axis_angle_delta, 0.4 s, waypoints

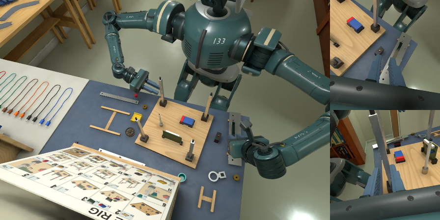R 305 -126 127, -15 95 -26, 99 16 0, 21. L 371 272 185, -50 -40 -77, -63 78 0, 17. Base. Camera 697 226 805, -40 -33 -86, -55 83 -6

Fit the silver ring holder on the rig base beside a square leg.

right position: -4.4 -1.8 0.5; rotation: 0.17 0.34 0.93 0.1
left position: 0.0 0.0 0.0; rotation: 0.71 -0.71 -0.04 0.1
base: 0.0 0.0 0.0
